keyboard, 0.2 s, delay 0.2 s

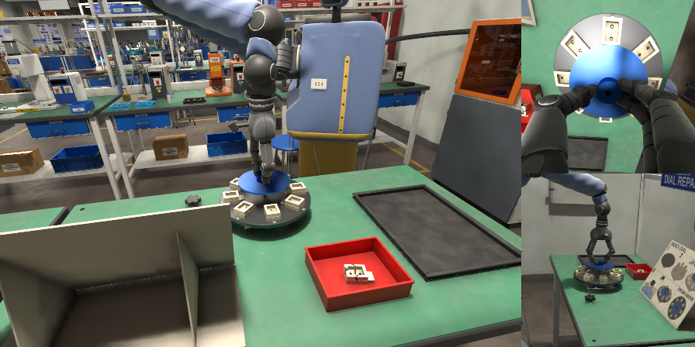R -4 340 666, 0 100 0, -18 0 98, 30, tips 0 -28 176, 15 24 177, -15 24 177. Camera 473, -2 46 89, 100 4 0

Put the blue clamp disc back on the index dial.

> f1 x15
